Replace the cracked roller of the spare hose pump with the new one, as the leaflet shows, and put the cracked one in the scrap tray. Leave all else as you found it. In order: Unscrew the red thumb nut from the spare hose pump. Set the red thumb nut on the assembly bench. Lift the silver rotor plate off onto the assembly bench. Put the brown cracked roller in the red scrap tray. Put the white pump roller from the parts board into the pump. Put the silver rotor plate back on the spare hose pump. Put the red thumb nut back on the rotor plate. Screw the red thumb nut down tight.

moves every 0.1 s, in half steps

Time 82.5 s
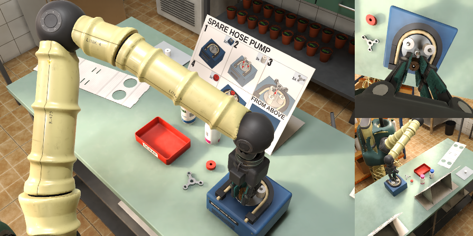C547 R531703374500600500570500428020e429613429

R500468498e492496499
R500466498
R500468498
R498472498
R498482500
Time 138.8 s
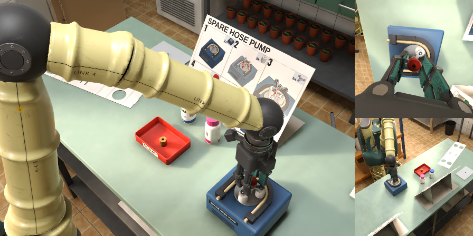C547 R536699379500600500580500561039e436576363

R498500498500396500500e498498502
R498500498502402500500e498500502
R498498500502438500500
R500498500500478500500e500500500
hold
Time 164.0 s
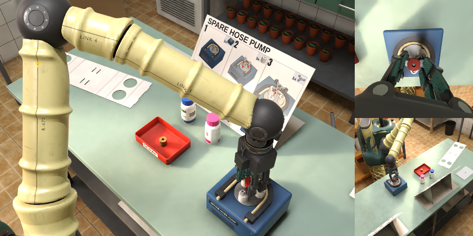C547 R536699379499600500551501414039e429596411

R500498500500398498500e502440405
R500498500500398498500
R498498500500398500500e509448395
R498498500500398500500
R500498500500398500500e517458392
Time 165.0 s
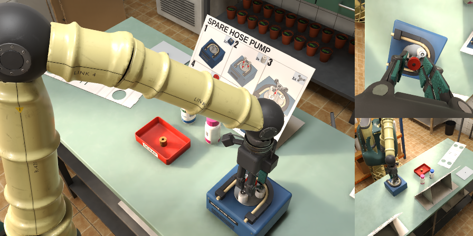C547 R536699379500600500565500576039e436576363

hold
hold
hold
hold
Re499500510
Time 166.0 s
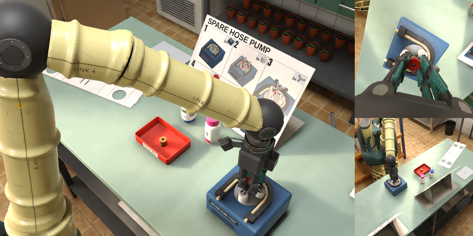C547 R536699379500600500557500582027e436576365

R498500498500528500495
R498500498500552500500e485514561
R498500500500564500500
R498500500498566500500
R498500498498568500500e485528582
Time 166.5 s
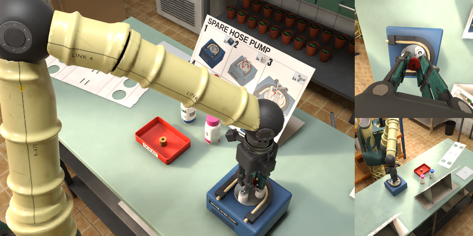C547 R536699379500600501590500544027e433580378

R498502498498568500500
R498502500498566500500e489534581
R498502500498566500500
R498502500498568500500e492540577
R498502500498568500500
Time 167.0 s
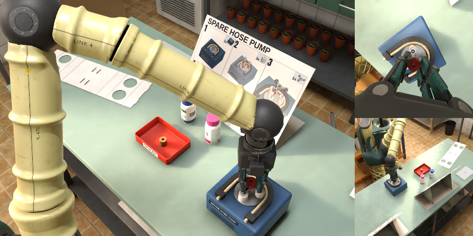C547 R536699379500600501599500484027e430588398

R498502500498566500500e496544573
R500502500498562500500
R500502500498540500500
hold
R500502500500502500500
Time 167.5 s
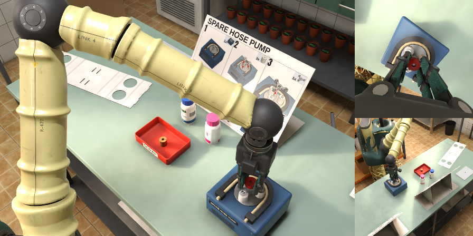C547 R536699379500600500587500450027e429596410

hold
hold
R500502500500520500500e500518522
R500502500500540500500
R500502500500546500500e502534544
R500502500500542500500
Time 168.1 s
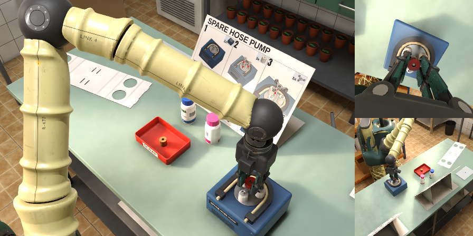C547 R536699379500600500576500435027e429600416

R500502500500528500500
hold
hold
R500502500500520500500
R500502500500538500500e503532536
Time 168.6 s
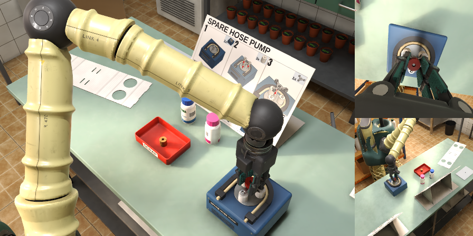C547 R536699379500600500563500422027e429604420

R500502500500546500500
R500502500500544500500
R500502500500528500500
hold
hold
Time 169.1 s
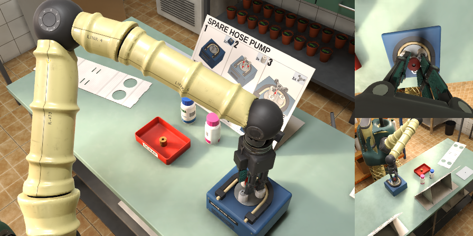C547 R536699379500600500534500406027e430610427

R500502500500520500500e504520520
R500502500500540500500
R500502500498546500500
R500502500500544500500e509538531
R500502500500528500500
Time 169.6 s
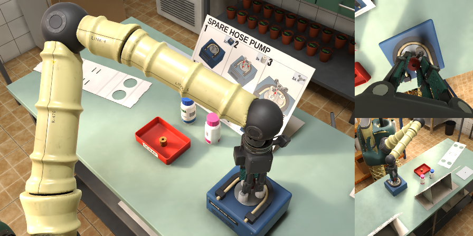C547 R536699379500600500504500400027e431617433

hold
hold
R500502500500520500500
R500502498500538500500
R500502500500546500500e510538529
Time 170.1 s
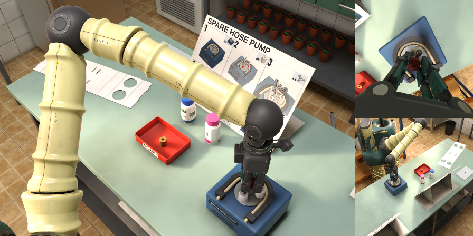C547 R536699379500600500486500401027e432621436

R500502500500544500500
R500502500500528500500
hold
hold
R500502498500520500500
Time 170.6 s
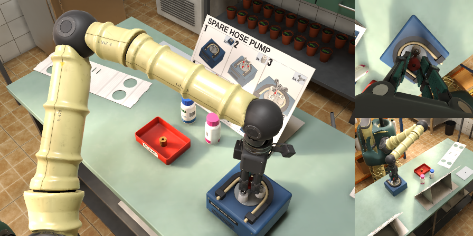C547 R536699379500600500466500406027e433625440

R500502498500538500500e510536523
R500502500498546500500
R500502500498544500500
R500502500500528500500
hold
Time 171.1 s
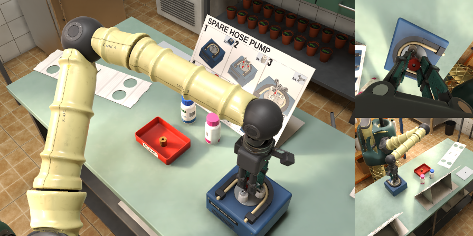C547 R536699379500600500437500422027e435633444

hold
R500502498500520500500e507520511
R500500498500538500500
R500500500500546500500e512538519
R500500500500544500500
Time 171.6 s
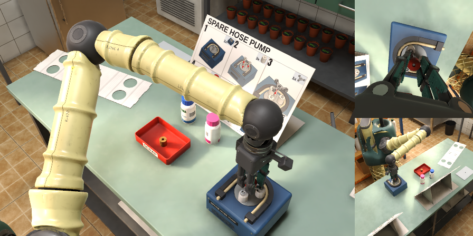C547 R536699379500600500420500439027e437638447

R500500500500528500500
hold
hold
R500500500500520500500
R500500500500540500500e511534515
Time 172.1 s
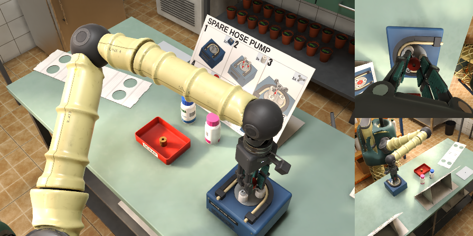C547 R536699379500600500411500454027e438642449

R500500500500548500500
R500500498498546500500
R500500498500530500500
hold
hold
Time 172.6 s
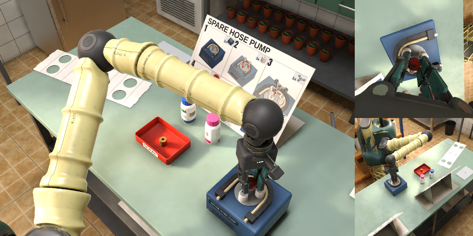C547 R536699379500600500402500482027e440648451

R498500500500520500500e507522509
R500500500500540500500
R500500500500548500500
R500500500500544500500e513536511
R500500500500530500500
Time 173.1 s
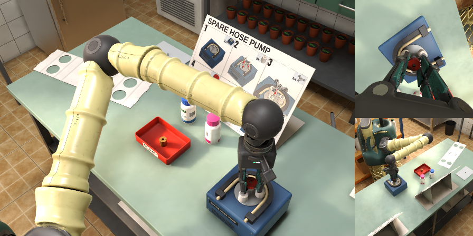C547 R536699379500600500401500511028e443654454

hold
hold
R500500500500520500500
R500500500500540500500
R500500500500548500500
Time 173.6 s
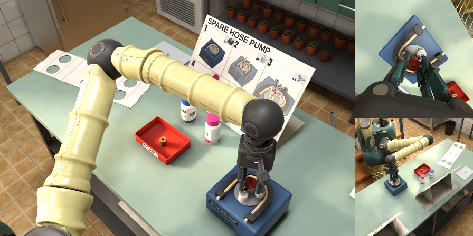C547 R536699379500600500405500530027e444658455

R500500500500546498500e496492498
R500500500500532498500
Re494488499
hold
hold
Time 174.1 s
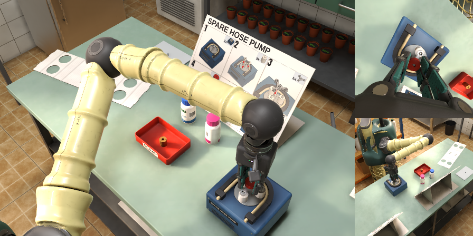C547 R536699379500600500413500549027e443655454

R500500500500504500490
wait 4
R500500500500504500500
hold
hold
R500500500500504500500
